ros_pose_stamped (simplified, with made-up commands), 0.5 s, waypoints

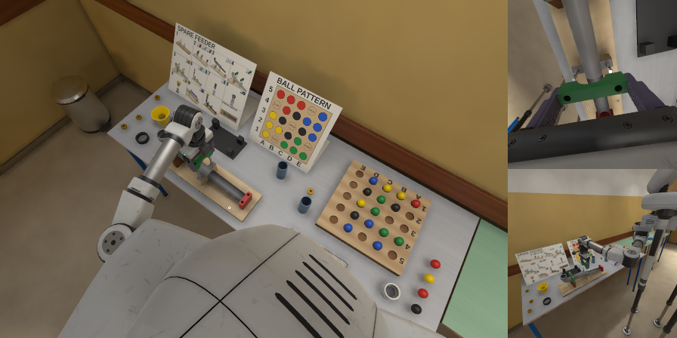R 559 370 930, 0 0 -100, 97 -26 0, 90. Base. Camera 188 20 1770, 42 18 -89, 37 -93 -1
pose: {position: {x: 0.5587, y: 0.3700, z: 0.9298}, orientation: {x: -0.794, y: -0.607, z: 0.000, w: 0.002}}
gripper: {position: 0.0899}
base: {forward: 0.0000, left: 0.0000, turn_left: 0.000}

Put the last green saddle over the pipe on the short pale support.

pose: {position: {x: 0.5587, y: 0.3699, z: 0.9159}, orientation: {x: -0.794, y: -0.608, z: -0.004, w: 0.003}}
gripper: {position: 0.0799}
base: {forward: -0.0001, left: 0.0002, turn_left: 0.000}
